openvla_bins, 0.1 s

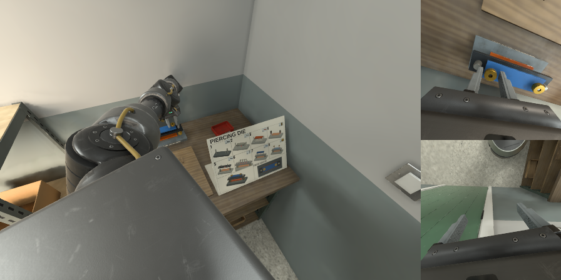R 574 288 228, 0 67 74, -62 -58 53, 110. L -228 -96 1003, 0 66 75, -87 37 -33, 35. Base. Head 52 48. Camera 801, 0 -67 -74

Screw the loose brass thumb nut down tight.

128 128 128 128 128 128 255 128 128 128 128 128 128 28 128 128 128 128 128
